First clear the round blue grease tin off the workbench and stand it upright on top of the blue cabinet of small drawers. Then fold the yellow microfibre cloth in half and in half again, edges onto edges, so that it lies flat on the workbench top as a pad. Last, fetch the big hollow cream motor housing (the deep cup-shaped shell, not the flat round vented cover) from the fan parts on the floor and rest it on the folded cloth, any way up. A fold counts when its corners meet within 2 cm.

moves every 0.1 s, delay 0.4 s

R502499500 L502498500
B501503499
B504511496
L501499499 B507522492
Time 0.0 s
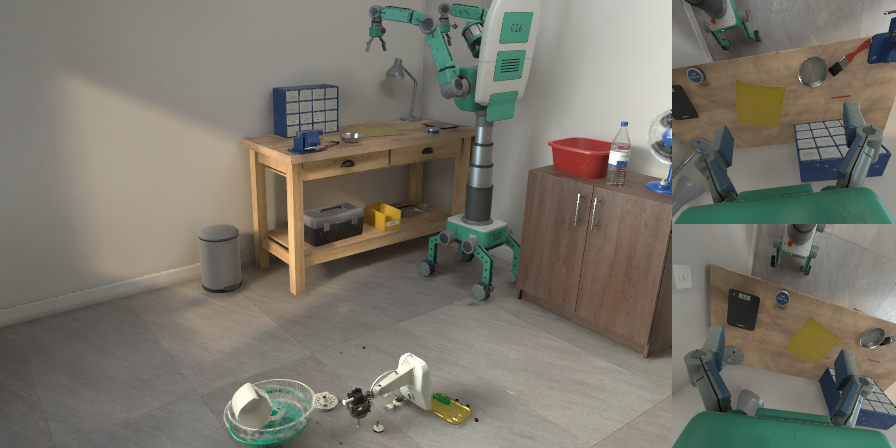C519 R661539999500600500421500439116e744504999 L555543999500600500421500439116e627507999

B511534487
B515544483
B518552481
B520558479
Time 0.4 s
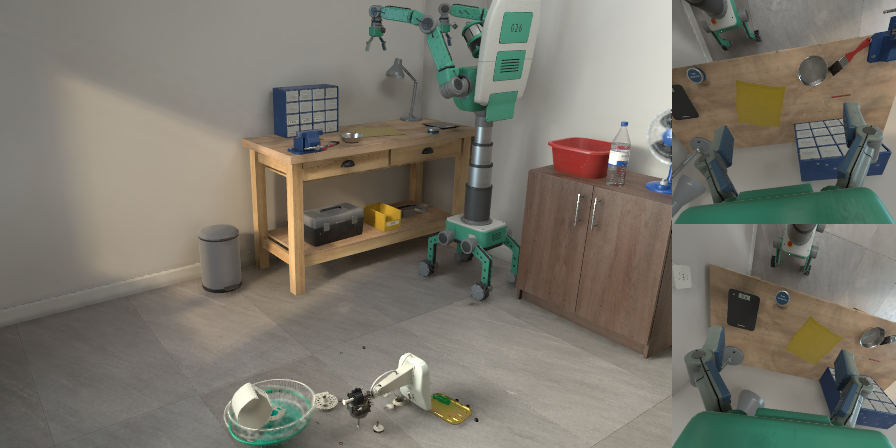C519 R661538999500600500421500439116e742504999 L554542999500600500421500439116e625507999

B522562477
B523564475
B523563475
B522561476
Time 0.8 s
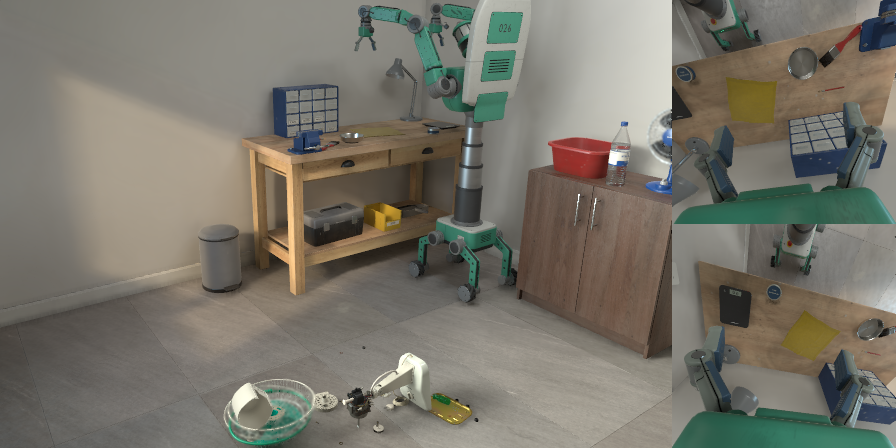C519 R645539999500600500418500443116e727504999 L536543999500600500418500443116e607507999

B521558478
B518553480
B516545483
B512536486
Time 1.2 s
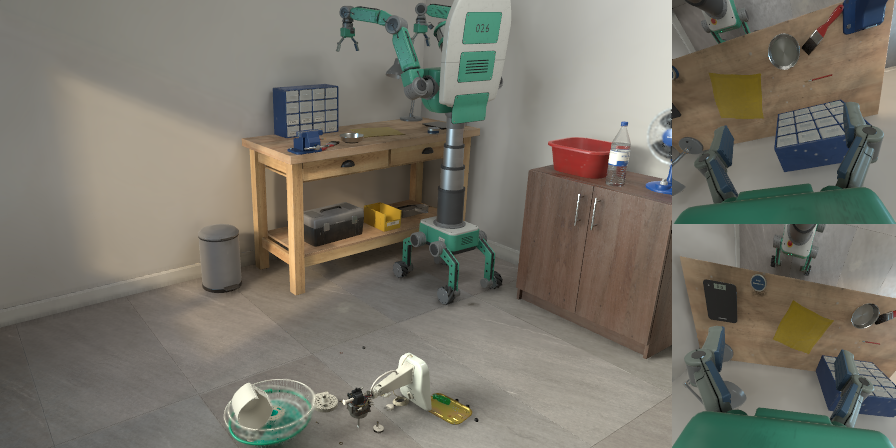C519 R622539999500600500414500449116e706504999 L510543999500600500414500449116e580507999

B509526490
B505515494
hold
hold
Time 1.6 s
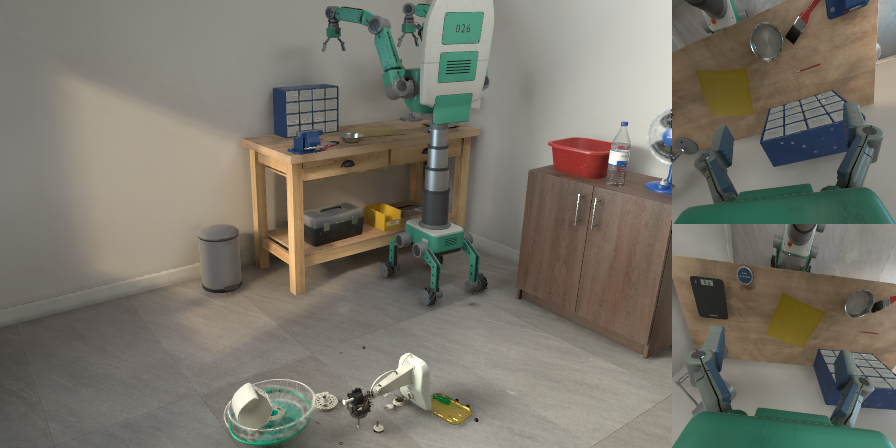C519 R605539999501600500411501454116e688504999 L491543999501600500411501454116e558507999

hold
hold
hold
hold
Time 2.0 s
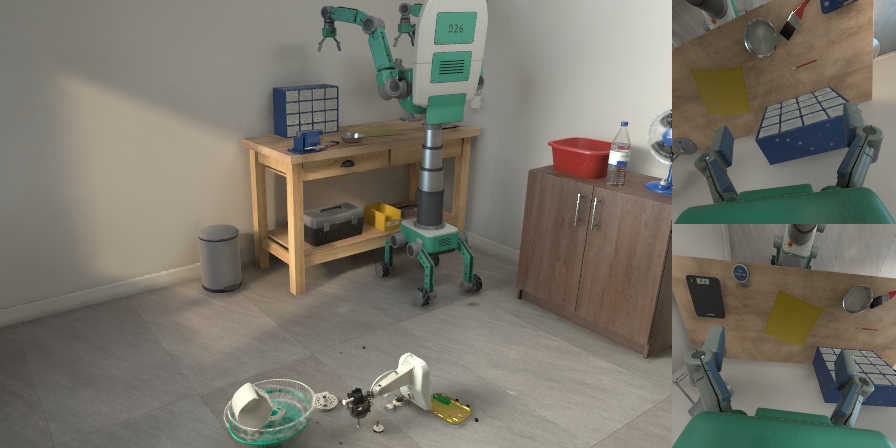C519 R601539999500600500411500455116e683504999 L487543999500600500410500455116e552506999

hold
hold
hold
hold
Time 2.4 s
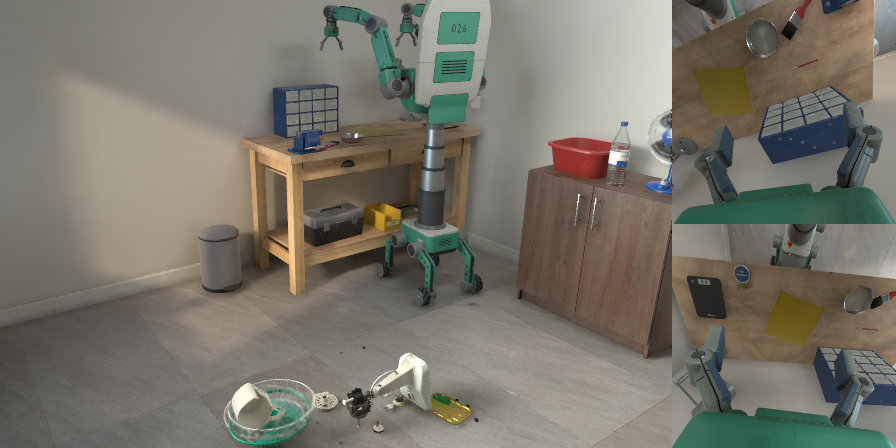C519 R603539999500600500410500455116e682504999 L489543999500600500410500456116e551507999

R504499500 L503498500 B500500500
Le490501495
Le482500486
Le478500482
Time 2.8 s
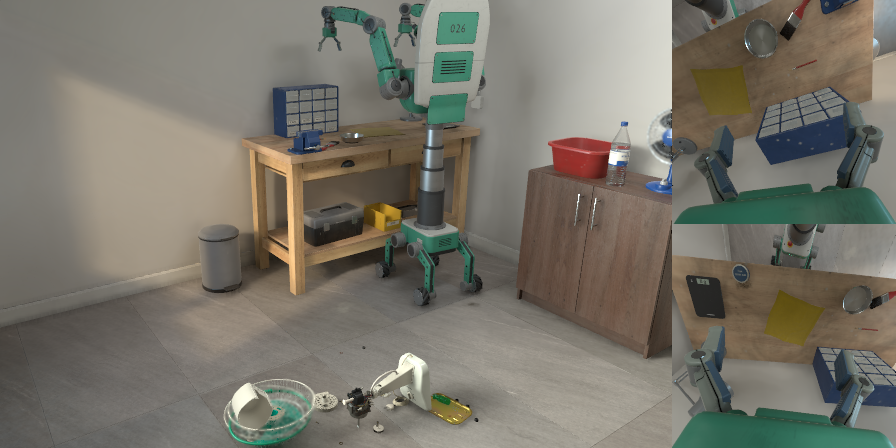C519 R601539999500600500411500455116e681504999 L487543999500600500410500455116e550507999

Le477501483
Le476503484
R502499500 Le476505485
Le475506487
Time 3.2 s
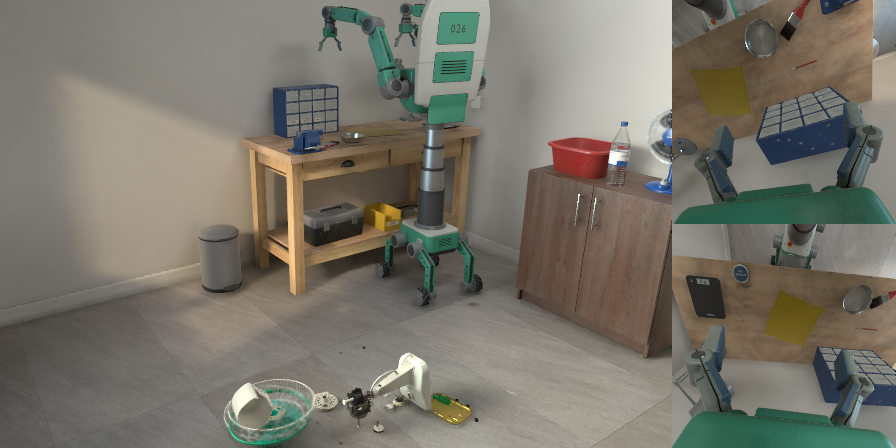C519 R602539999500600500411500455116e681504999 L487543999500600500410500455116e547506999

Le475508488
Le475510490
Le475511492
Le474513493
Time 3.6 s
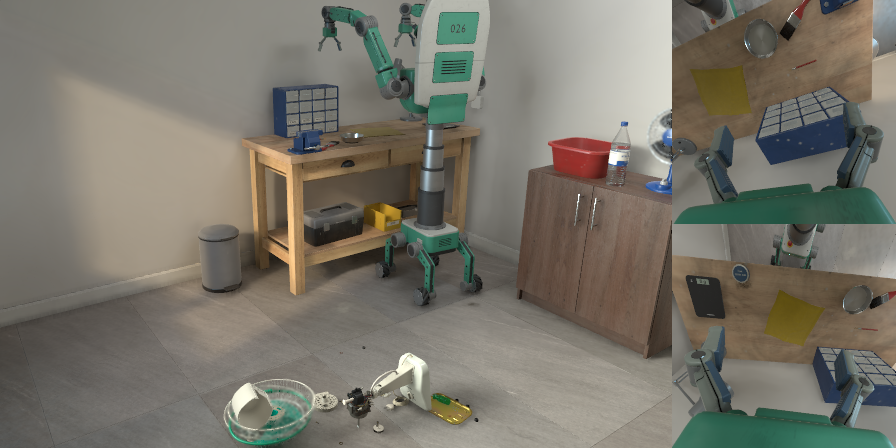C519 R602539999500600500411500455116e681504999 L487543999500600500410500455116e538507999

Le475514495
Le476515497
Le476516499
Le477517500
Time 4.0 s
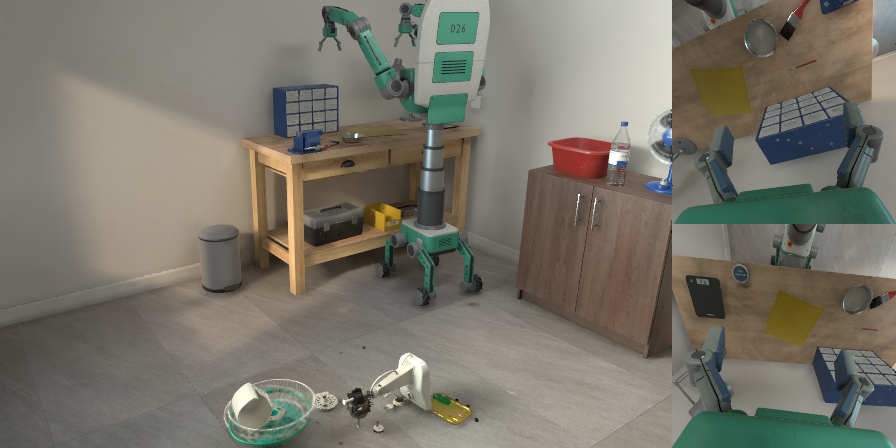C519 R602539999500600500411500455116e681504999 L487543999500600500410500455116e528510999

Le478518502
Le479518503
Le480519505
L509503501501501500491e484515502
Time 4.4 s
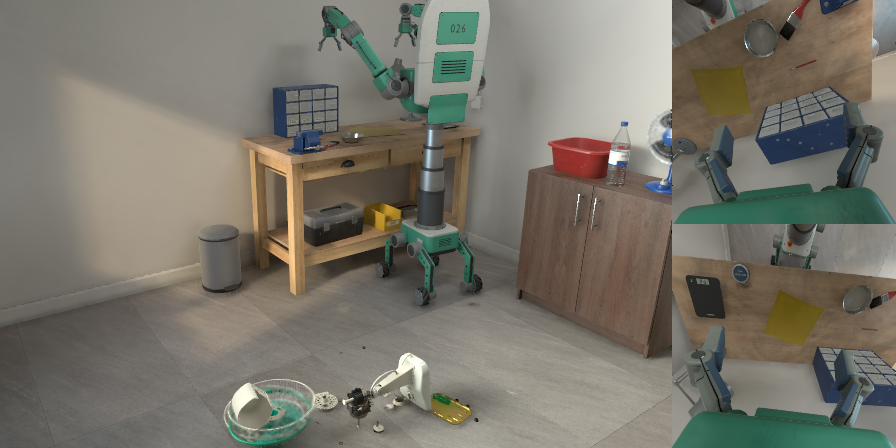C519 R602539999500600500411500455116e681504999 L487543999500600500410500455116e519515999

L520510505502503500500e489510496
L533518508503506500500
L544525511504508499500
L551529514505510499500
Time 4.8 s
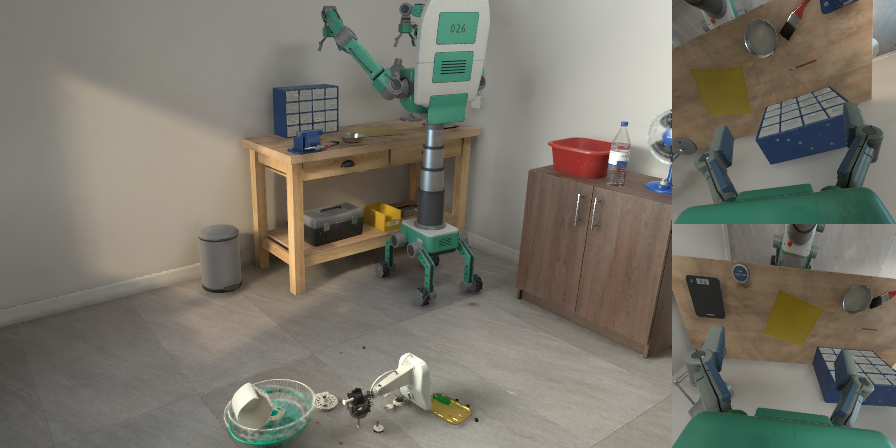C519 R602539999500600500411500455116e681504999 L487543999500600500410500455116e510522999

L554532515506511499500
L555534515506511499500e495506501
L556534515506511498500e495506506
L556534516506511498500e497505510
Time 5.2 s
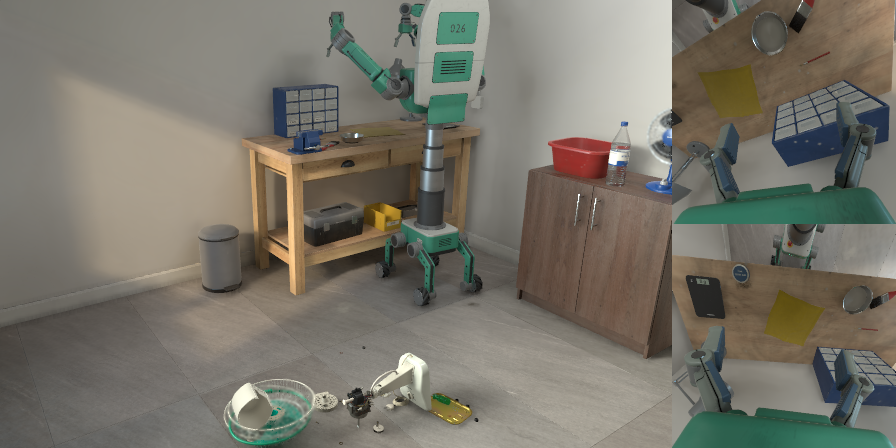C519 R602539999500600500411500455116e681504999 L501552999501600505407502464107e507525999

L556533516506511499500e501502514
L556534516506511499500e503502518
L556534516506511498500e505501521
L556535515506511498500e506501525
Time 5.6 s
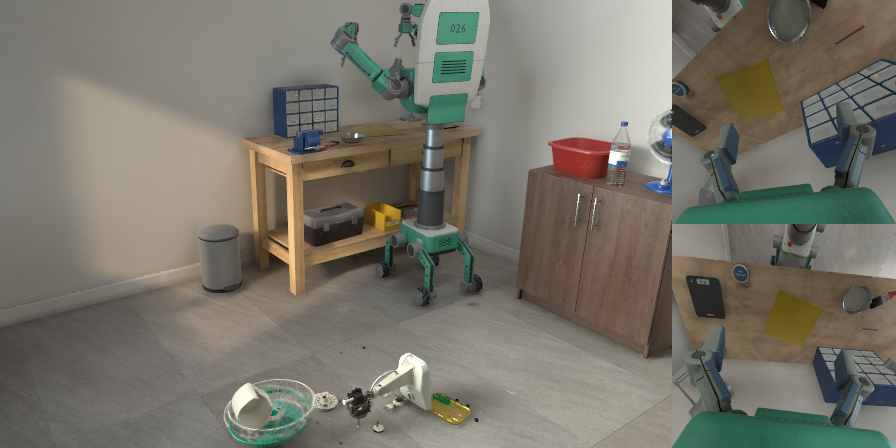C519 R602539999500600500411500455116e681504999 L523567999503599513402505480107e505526999

L556534515506511499500e509500529
L556534516506511499500e512500533
L556534516506511499500e516501535
L556535516506511499500e519501537
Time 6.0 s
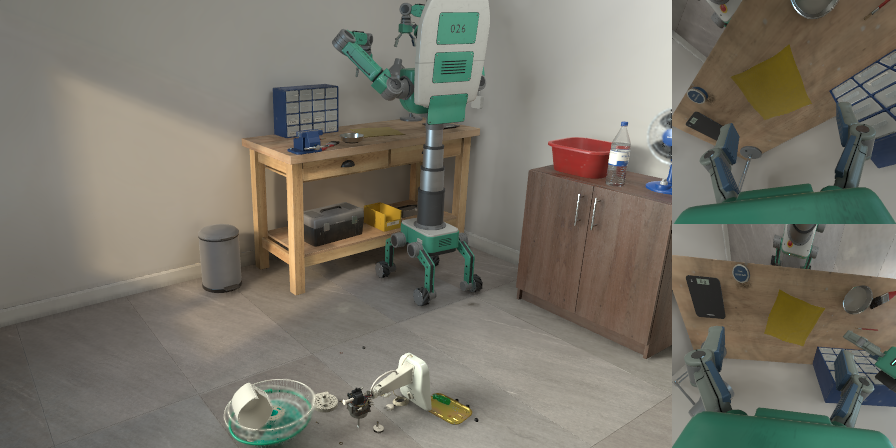C519 R602539999500600500411500455116e681504999 L546582999507598520400508495107e507526999

L556535516506511499500e523502539
L556535516506511499500e526503541
L556534516507511499500e530505541
L556534516507511499500e534506541
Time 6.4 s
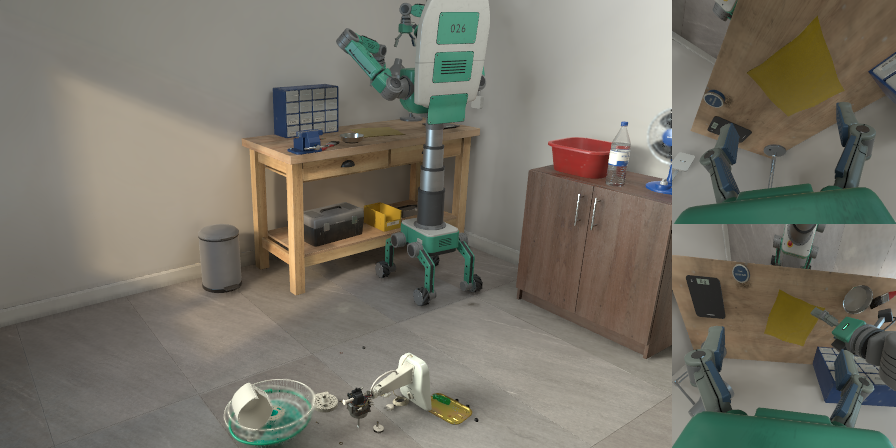C519 R602539999500600500411500455116e681504999 L569597999511596526401508512107e513525999

L556535516506511499500e538509541
L556535516506511499500e542511540
L555535516506511499500e545513538
L555535516507511499500e547516536
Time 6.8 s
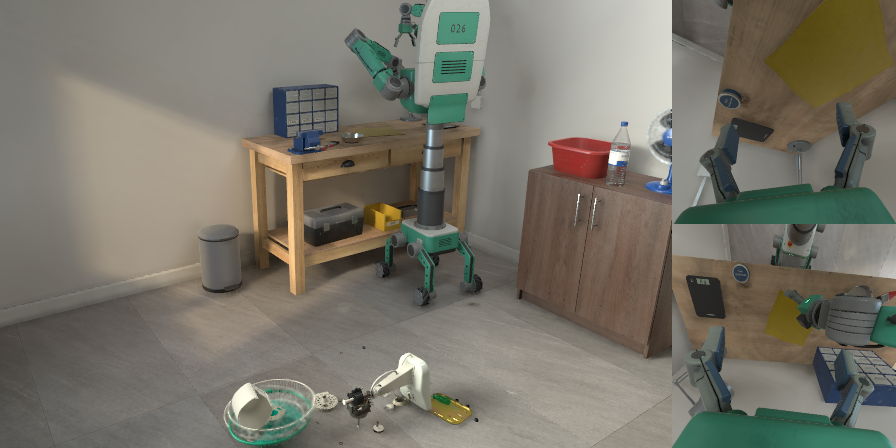C519 R602539999500600500411500455116e681504999 L592611999517593532404507528107e525526999

L555535516507511499500
L555535515506511499500e544527532
L555534516506511499500e542532530
L552533515507510499500e534540529
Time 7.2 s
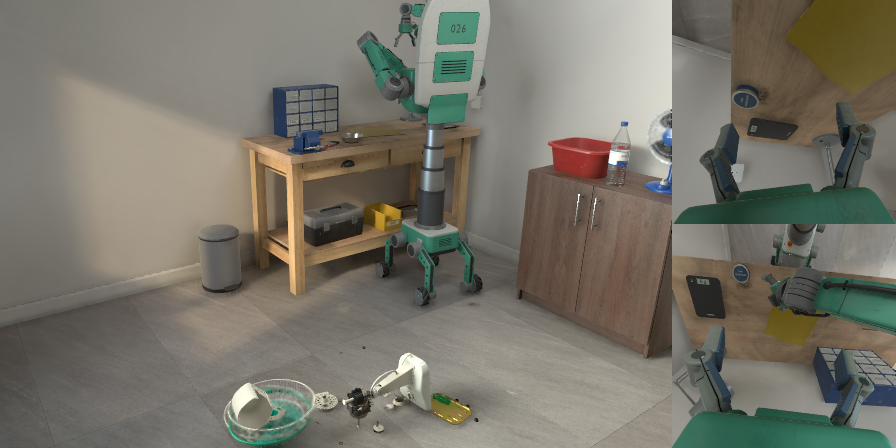C519 R602539999500600500411500455116e680504999 L614626999523590536410506543107e542530999

L548531514506509499500e521549528
L540526512505508499500e510552524
L530519509505506499500e505545518
L518511505504504500500e503531511
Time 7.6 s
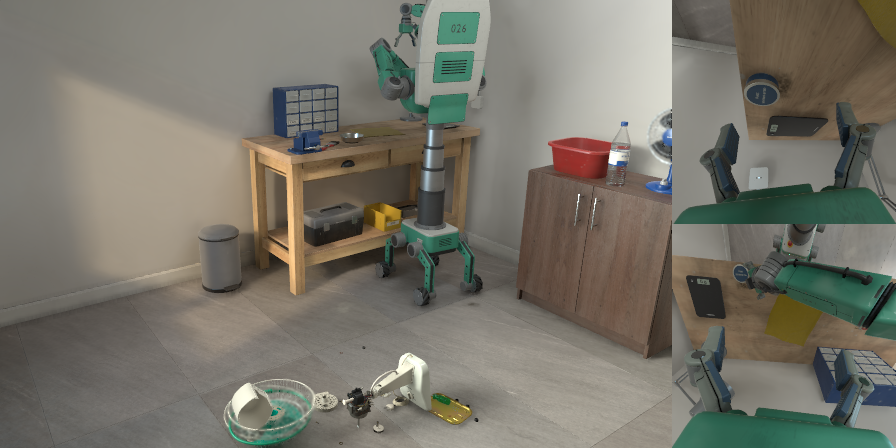C519 R602539999500600500411500455116e681504999 L637641999530587539418503557107e561540999

L507504502
hold
hold
hold
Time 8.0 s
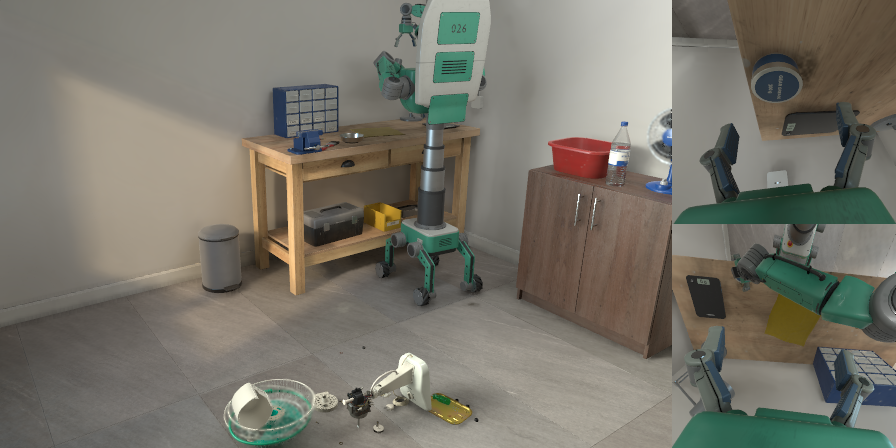C519 R602539999500600500411500455116e681504999 L653651999535584540424501565107e568558999

hold
hold
L499497498
hold
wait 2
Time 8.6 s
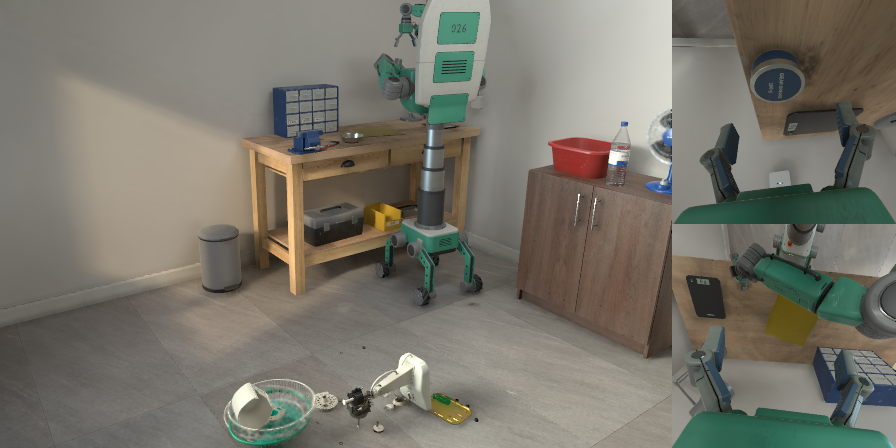C519 R602539999500600500411500455116e680504999 L654652999535584541425499566107e568562999

L503512500500500499500e496523506
L506526502e493544510
L506537504e494556510
L505537504e495554506
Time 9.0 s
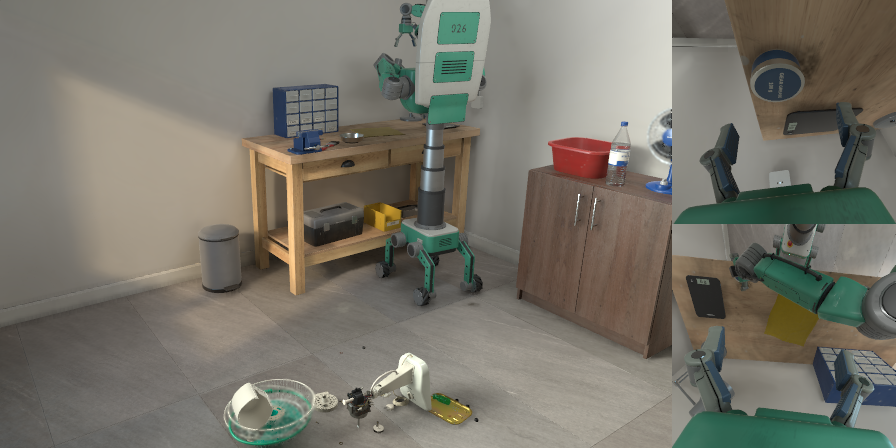C519 R602539999500600500411500455116e680504999 L654652999535584541425499566107e568561999

L504530502e498543503
L502520500e499528501
L501510499e500517500
Le500507500
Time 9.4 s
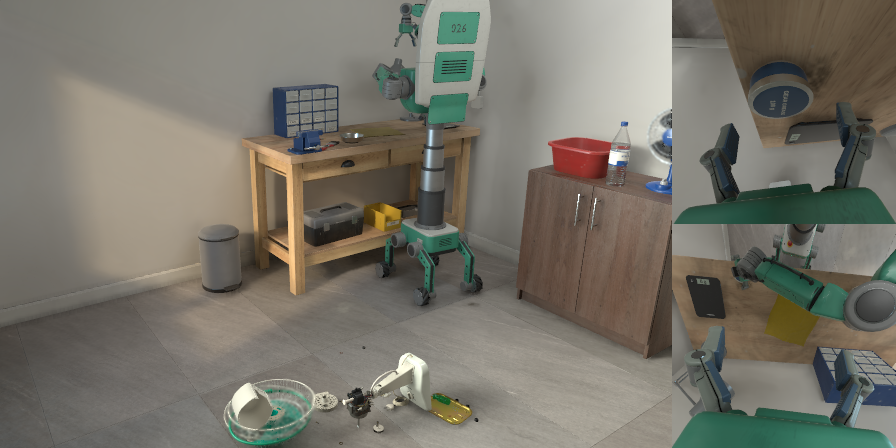C519 R602539999500600500411500455116e681504999 L656663999536584541425500566107e566576999

hold
hold
hold
hold
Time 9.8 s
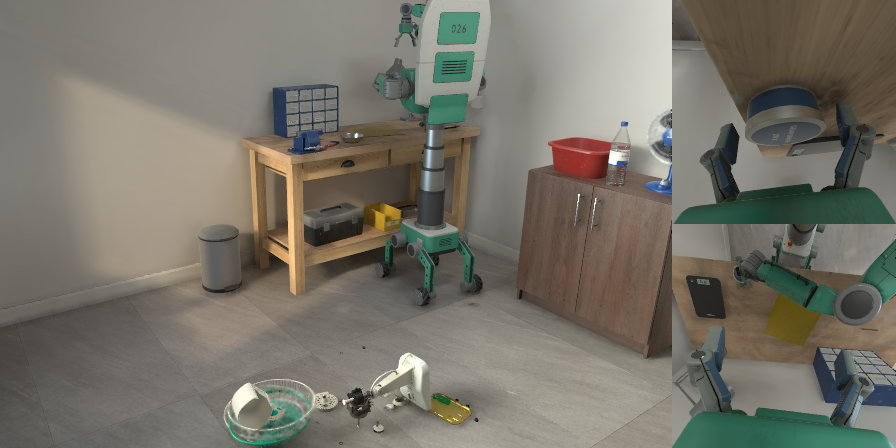C519 R602539999500600500411500455116e680504999 L657671999536584541425500566107e566589999

hold
hold
L499497498
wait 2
L500499499
L500499499500499500460
L500499498500500500460
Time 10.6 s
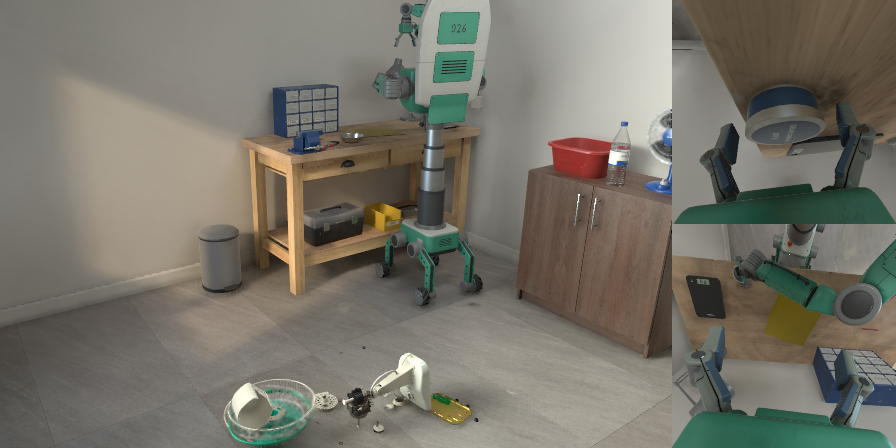C519 R602539999500600500411500455116e681504999 L657671999536584541425500566107e566589999

L500498498500500500460
hold
L499498499500500500464
hold
hold
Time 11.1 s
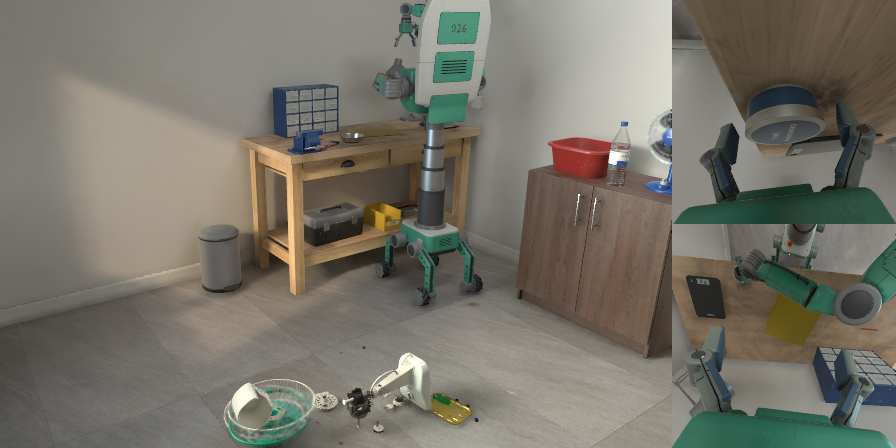C519 R602539999500600500411500455116e681504999 L657671999536584541424500566107e566589999

hold
hold
hold
L500490499
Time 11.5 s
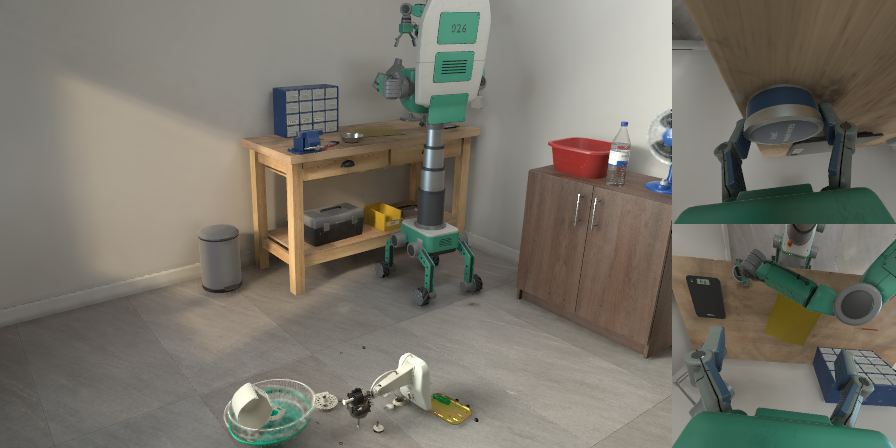C519 R602539999500600500411500455116e681504999 L657671999536584541425500566079e566589999

L499479498
L495466498
L487458497500499500500e483475497
L472454495500495499500e471472494
L457457493500491499500e459470489
L445463492500489500500e454472485
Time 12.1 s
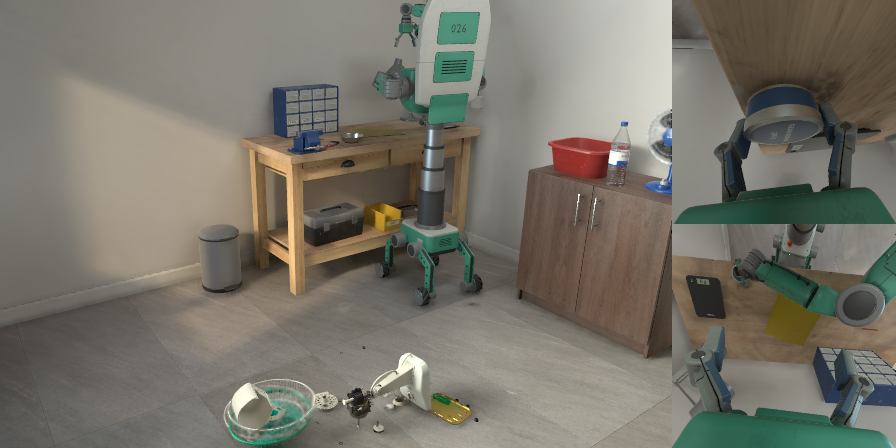C519 R602539999500600500411500455116e681504999 L657668999536584541425500566079e565586999

L440471491500489500500e452476481
L438473491500489500500e453478478
L438474491499489500500e454481475
L438474491499488500500e454481471
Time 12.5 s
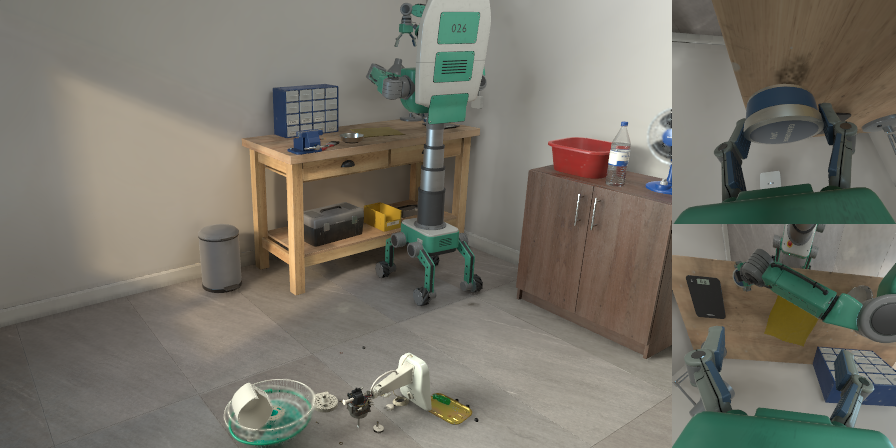C519 R603539999500600500411500455116e681504999 L646650999534583544420501560079e554574999

L438475491500488501500e456482468
L438474491500489501500e459483465
L438474491499489500500e462485463
L438475491499488500500e463488461
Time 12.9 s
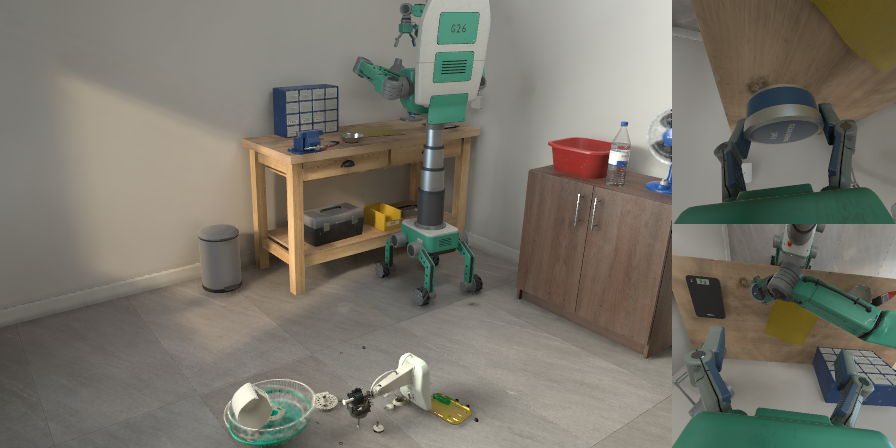C519 R602539999500600500411500455116e681504999 L621639999527583548412501547079e533564999

L438475492500488500500e466490459
L438475492500488501500e469492458
L438474492500488501500e472494458
L439474492499489501500e474496458
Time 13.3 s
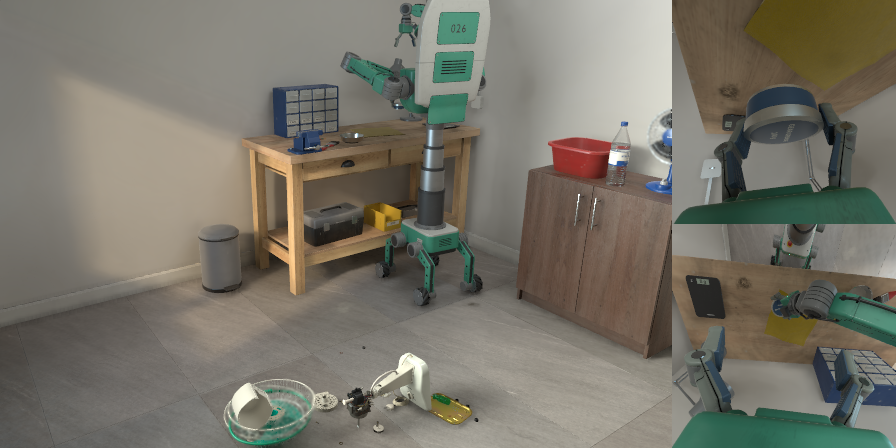C519 R602539999500600500411500455116e681504999 L595629999518584552405501532079e516556999

L439474492499489500500e477498459
L439474492500488500500e480500460
L439474492500488501500e483501462
L439474492500488501500e487503466
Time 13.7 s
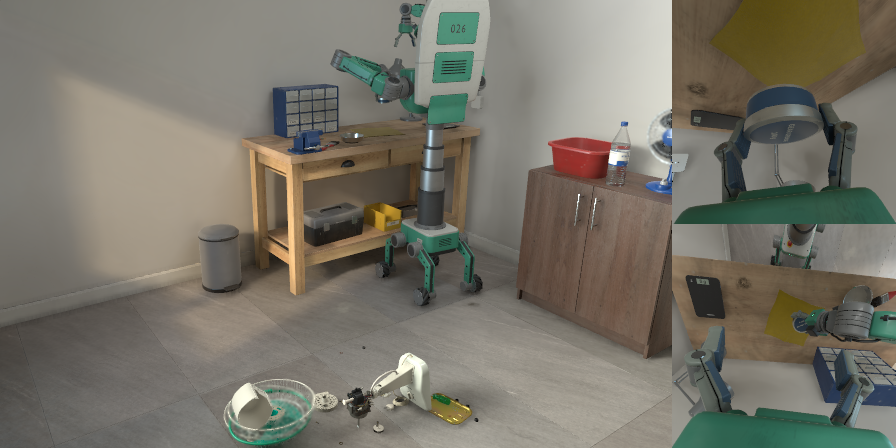C519 R602539999500600500411500455116e681504999 L569618999509583554401501516079e502552999

L440474492500488500500e489503468
L440474492499489500500e491504472
L440474493499489501500e493504477
L440475496500489501500
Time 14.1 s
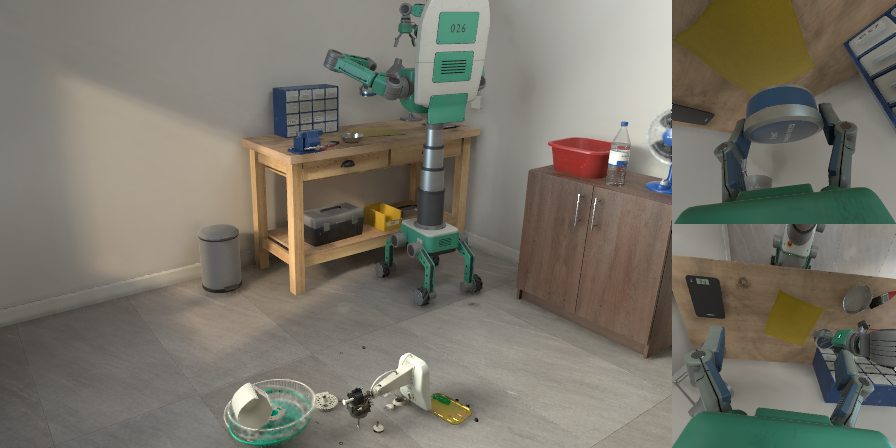C519 R602539999500600500411500455116e681504999 L543608999501584555400501500079e493552999

L440476502500488501500
L441478510500488501500
L442481519500487501500
L447487532500486501500e508498532
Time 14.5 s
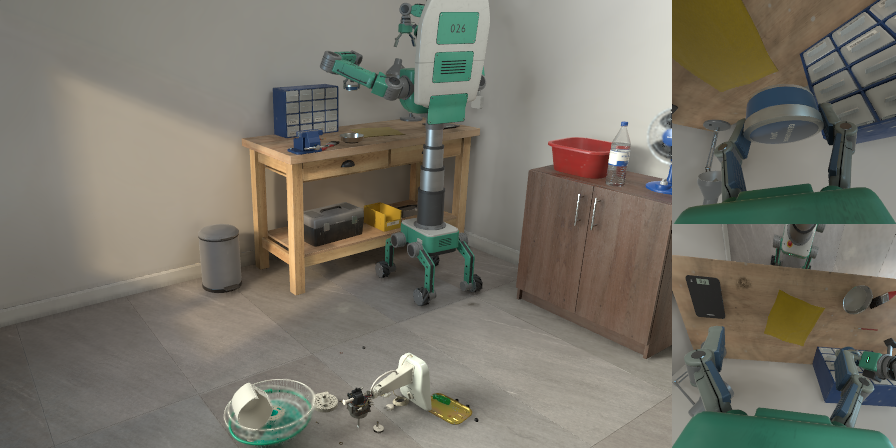C519 R602539999500600500411500455116e681504999 L517598999492584554401501484079e489554999

L453492542500486501500e512500546
L460497549500487501500e518502556
L466500551501488502500e523504560
L474507543501490502500e521512554
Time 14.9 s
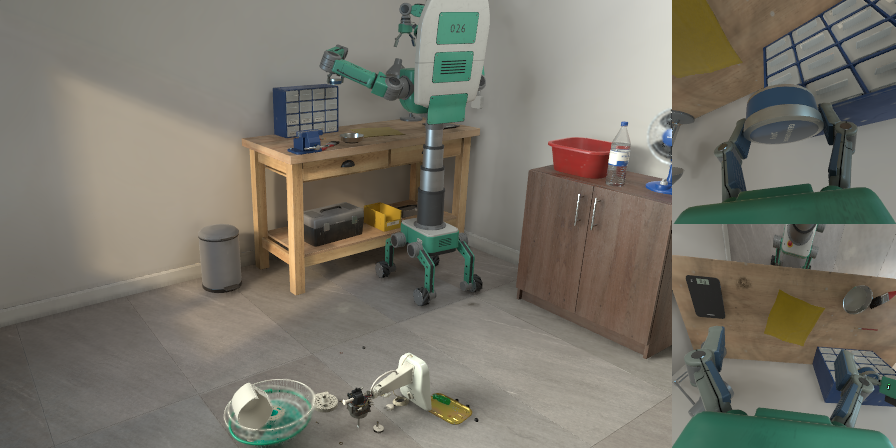C519 R602539999500600500411500455116e681504999 L492589999483584551406501467079e489552999

L482512532501493502500e517515542
L490516517501496501500
L498515507
L502509501
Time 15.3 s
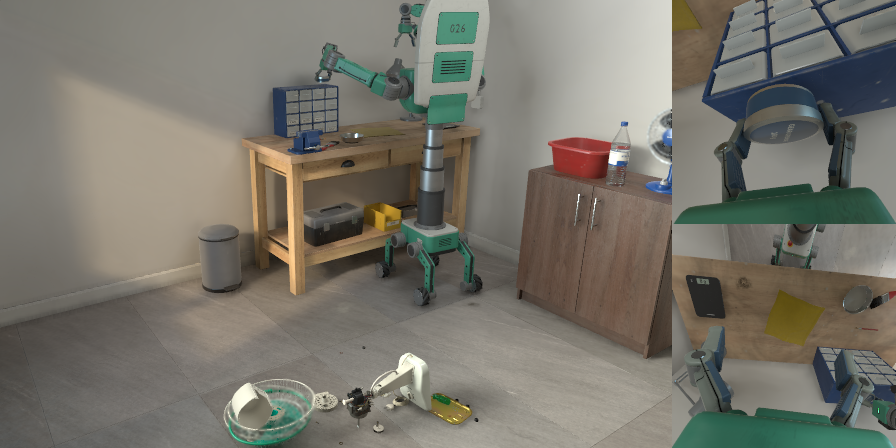C519 R602539999500600500411500455116e681504999 L473589999474585547413501450079e496553999

hold
L503498499
hold
hold
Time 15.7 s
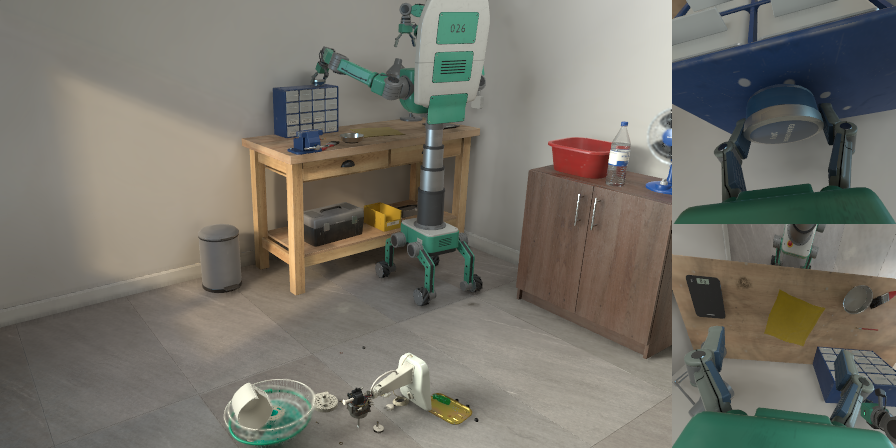C519 R602539999500600500411500455116e681504999 L467595999470584545417501444079e500557999

L502499499
L502501499
L502503499
L502498499500500500500
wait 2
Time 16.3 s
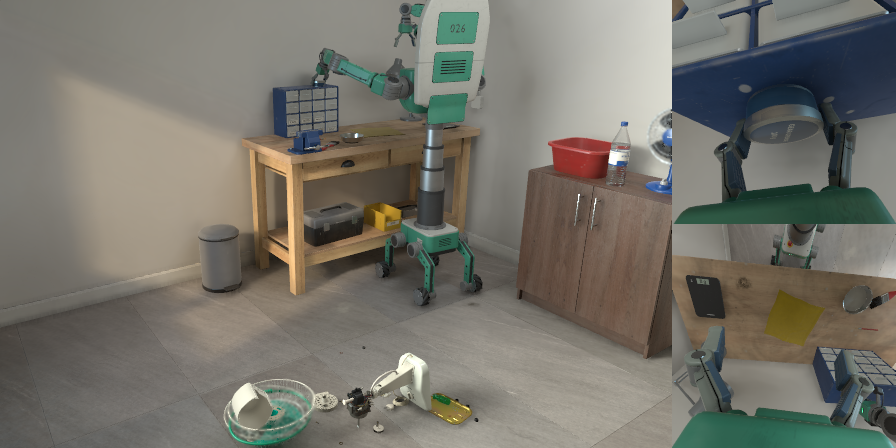C519 R602539999500600500411500455116e681504999 L467596999470584545417501444079e500557999

hold
hold
hold
R502499499500500500460 L502498499500500500527
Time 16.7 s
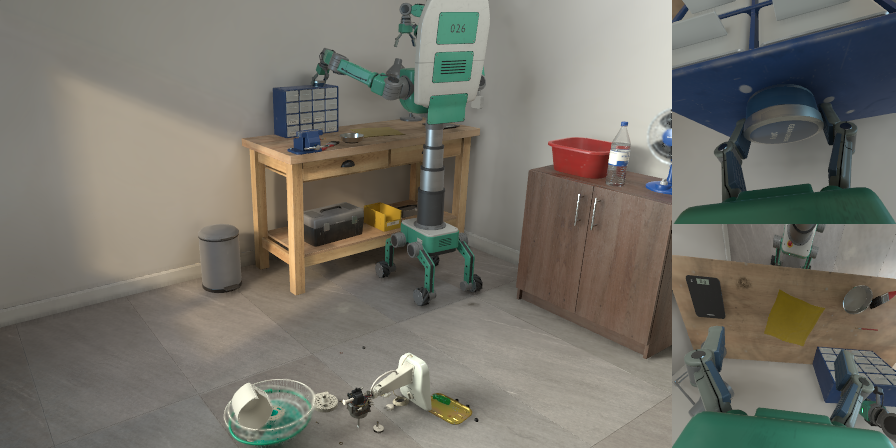C519 R602539999500600500411500455116e681504999 L467596999470584546417500445079e500557999

R502499499500500500460
R502499499500500500460
hold
R502499499500500500460
R502499499500500500460
R502498500500500500460
R502498500500500501460
R502499499500500501460
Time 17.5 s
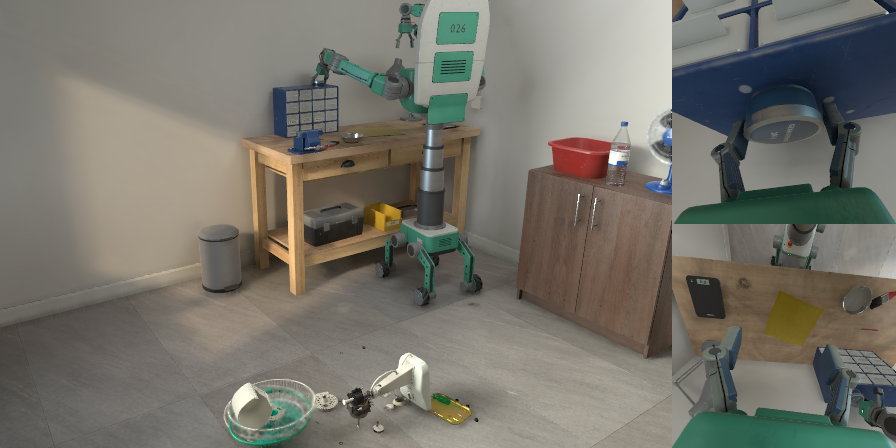C519 R602539999500600500411500455078e681504999 L467596999470584545417500445096e500557999

R503499499500500500472
L502498499
hold
hold
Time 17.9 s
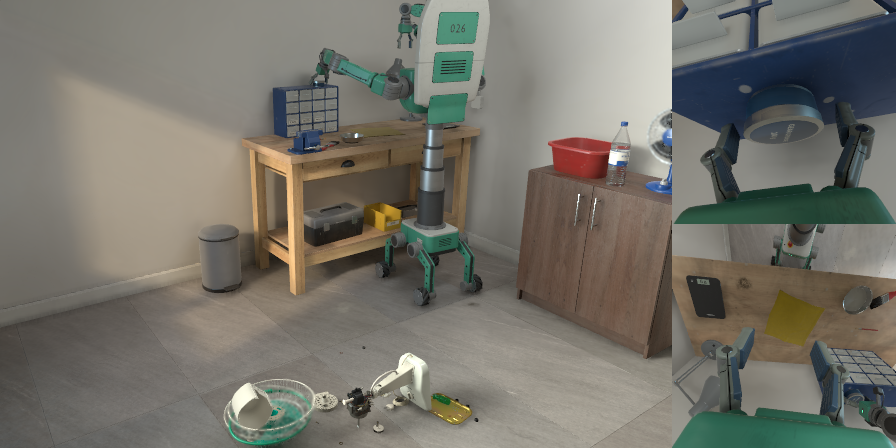C519 R602539999500600500411500455059e681504999 L467596999470584545417500445106e500557999

hold
R502499499 L502497499
R502507499500497500500 L505488495
R502517500500493500500 L508476490
R503527501500490500500 L515470480499504500500
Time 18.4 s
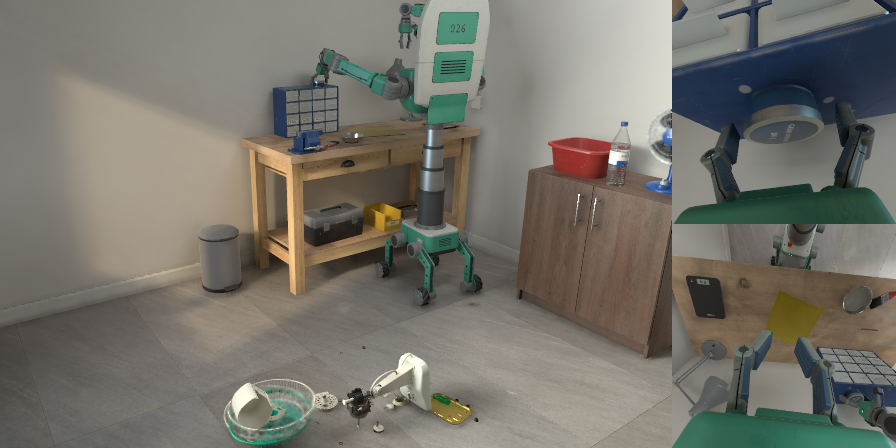C519 R602539999500600500411500455031e681504999 L467596999470584545417500445106e500557999

R503533501500487501500 L522472470497510501500
R503541501500484501500 L527482461494517502500e485494465
R502546501500482500500 L532494455492522503500e483500462
R501549502500481500500 L534505457491525503500e484505465
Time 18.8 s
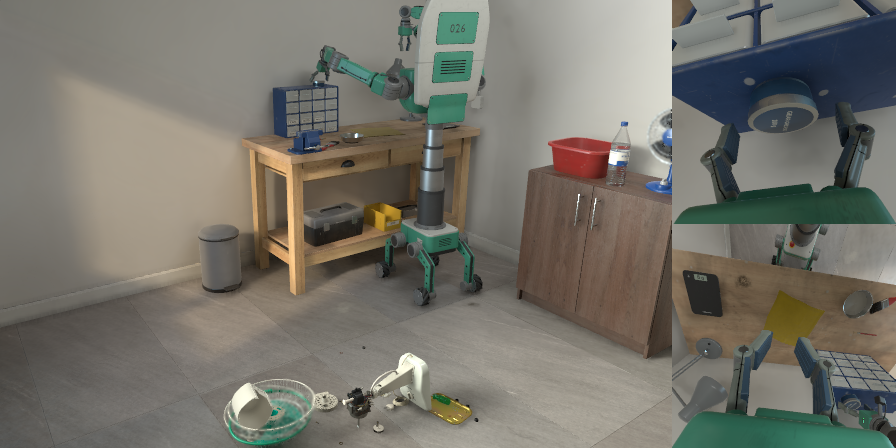C519 R602544999501600500414500450031e682504999 L469590999470584546416500445106e500555999

R501550502500481500500 L535510461490526502500
R502550502500481501500e498513524 L537516466490526502500
R503550502500481501500e496515525 L541522470490526503500
R503549503500481501500e493516524 L545529476490526503500
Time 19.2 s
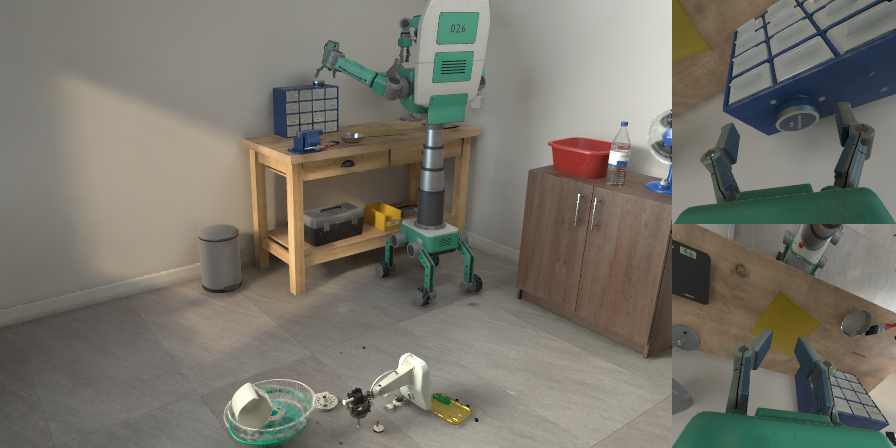C519 R602562999501600500428500431031e685506999 L480585999478587545406493468106e494551999

R503549503500481500500e491516522 L548534480490526503500
R502550502500481500500e488518522 L548538482490526502500
R502550502500481500500e487519521 L546538484490526502500
R502550502500481501500e486521521 L545538486491526502500
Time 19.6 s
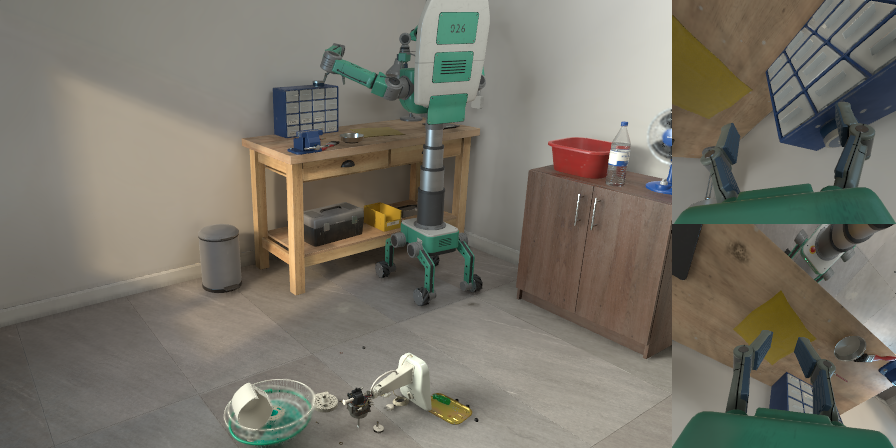C519 R602584999500600500450500413031e685511999 L495593999490592539401487506106e489553999

R502549502500481501500e485522520 L546538486491526503500
R502549502501482500500e484523520 L546537486491526503500
R502549502501483500500 L545536486491526503500
R502549501500483501500 L543539486491526503500
